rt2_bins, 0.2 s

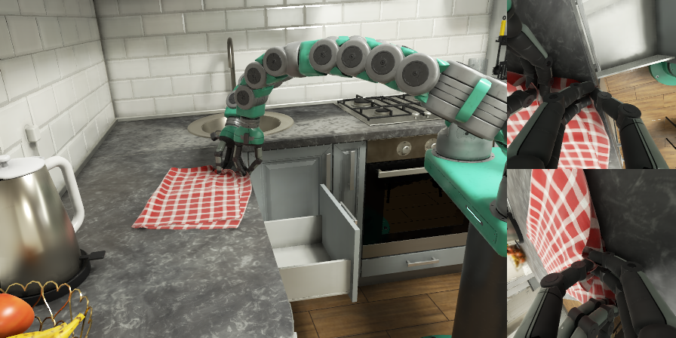R 839 -98 869, 24 62 -74, -33 -67 -67, 0, tips 0 -5 146, 12 5 146, -12 3 148. L 753 -86 870, 12 -2 -99, -98 13 -12, 0, tips 0 6 147, 12 -4 147, -12 -5 147. Camera 598 1085 1324, 11 -93 -36, -99 -9 -6

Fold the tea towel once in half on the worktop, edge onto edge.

0 128 128 128 128 128 128 255 128 128 128 128 128 128 128 128 128 128 128 128 128 128 128 255 128 140 131 128 118 130 128 118 131
